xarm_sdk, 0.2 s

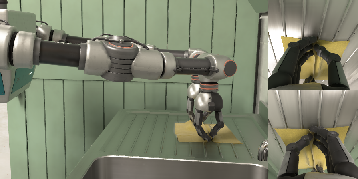R 735 -70 21, 2 0 -100, -100 8 -2, 1, tips 0 -9 146, 23 1 145, 0 9 147, -23 3 147. L 748 124 20, 2 0 -100, 100 -8 2, 0, tips 0 10 145, 23 0 145, 0 -9 147, -23 -2 147. Base. Camera 435 -1210 380, 5 98 -18, 100 -5 1
right.set_servo_cartesian([735.4, -70.3, 20.8, -179.0, -0.1, -94.5])
right.set_gripper_position(6)
right.move_thumb(0.0, -9.3, 145.6)
right.move_index(23.0, 0.6, 145.0)
right.move_middle(0.0, 9.3, 147.4)
right.move_ring(-23.0, 3.2, 147.4)
left.set_servo_cartesian([747.7, 123.6, 20.4, 178.9, -0.2, 85.3])
left.set_gripper_position(3)
left.move_thumb(0.0, 9.6, 145.3)
left.move_index(23.0, -0.5, 144.8)
left.move_middle(0.0, -8.5, 147.1)
left.move_ring(-23.0, -2.2, 146.9)
base.move(0.0, 0.0, 0.0)

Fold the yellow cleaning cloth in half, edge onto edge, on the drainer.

right.set_servo_cartesian([736.9, -70.1, 36.9, -175.8, -0.1, -95.0])
right.set_gripper_position(0)
right.move_thumb(0.0, 0.5, 141.7)
right.move_index(23.0, 1.6, 145.0)
right.move_middle(0.0, 1.5, 144.5)
right.move_ring(-23.0, -3.5, 144.5)
left.set_servo_cartesian([748.3, 123.6, 36.4, 175.7, -0.2, 85.3])
left.set_gripper_position(2)
left.move_thumb(0.0, 0.7, 141.2)
left.move_index(23.0, -1.4, 144.7)
left.move_middle(0.0, -1.4, 145.1)
left.move_ring(-23.0, 1.8, 144.8)
base.move(-0.1, -0.2, 0.0)
